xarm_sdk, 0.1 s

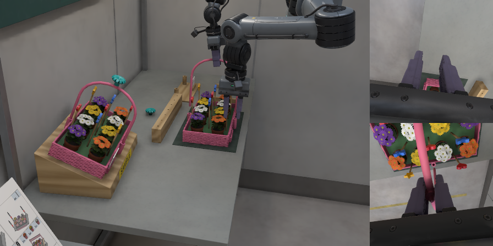R 352 10 311, -16 0 -99, -1 -100 0, 17. L 239 459 282, 0 0 -100, 100 0 0, 30. Base. Camera 154 1691 834, 17 -88 -43, -98 -21 3
right.set_servo_cartesian([352.5, 10.2, 311.0, 179.8, 9.0, -0.4])
right.set_gripper_position(151)
left.set_servo_cartesian([238.8, 459.0, 281.7, -179.9, 0.0, 90.0])
left.set_gripper_position(275)
base.move(0.0, 0.0, 0.0)

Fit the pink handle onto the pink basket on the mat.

right.set_servo_cartesian([352.8, 10.6, 302.0, 179.8, 9.1, -0.4])
right.set_gripper_position(0)
base.move(0.1, 0.0, 0.0)
